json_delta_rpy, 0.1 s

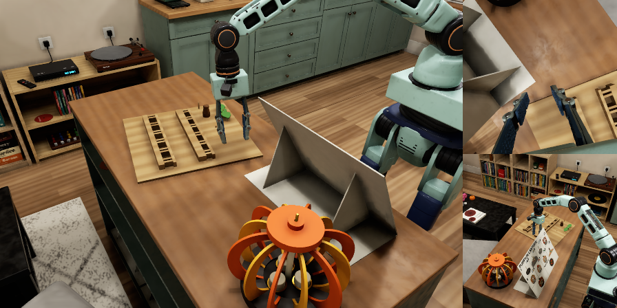R 603 -229 151, -3 13 -99, 93 -36 -8, 55. Base. Camera 1099 521 716, -44 -68 -58, -84 54 0

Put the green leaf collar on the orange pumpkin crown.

{"arm": {"position": {"x": -10.6, "y": -22.6, "z": -5.2}, "rotation": {"roll": -0.6, "pitch": 0.0, "yaw": 0.0}}}
